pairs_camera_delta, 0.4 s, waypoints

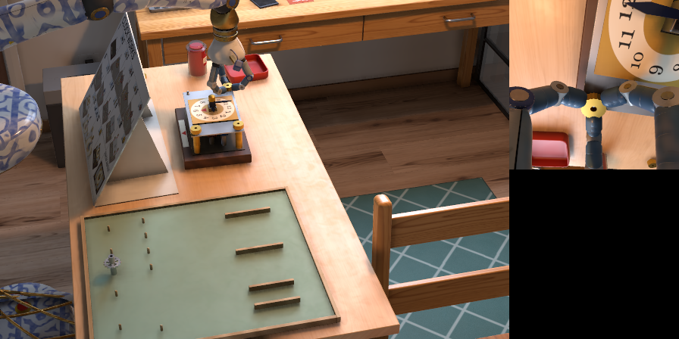R -68 -201 2122, 2 81 59, -98 -9 15, 18, tips 0 -17 132, 15 8 132, -16 9 132. Base. Camera 1183, -2 -80 -59

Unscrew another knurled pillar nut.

position x=+0 y=+0 z=+0 rotation rx=-0.4 ry=-17.2 rz=-12.7 grip=-15 thumb thumb_x=+0 thumb_y=+4 thumb_z=-2 index index_x=-8 index_y=-4 index_z=-5 middle middle_x=+8 middle_y=-4 middle_z=-5 | base forward=+0 left=+0 turn_left=+0.0
